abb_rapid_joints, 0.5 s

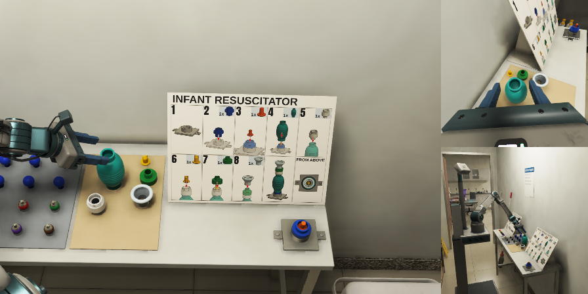R joints -48 56 -42 116 123 -19 140, 574 -41 160, 37 -67 -65, -88 -47 -2, 62. Torso joints 612. Camera -250 -292 1188, 63 -4 -77, -2 -100 4
MoveAbsJ [-47.9,55.6,-42.2,116.0,122.7,-18.9,140.2], vmax, fine, tool0;
g_MoveTo 61.6;
Set_torso [612.4];

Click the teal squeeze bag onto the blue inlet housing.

MoveAbsJ [-46.1,60.7,-43.0,113.6,121.8,-15.4,142.6], vmax, fine, tool0;
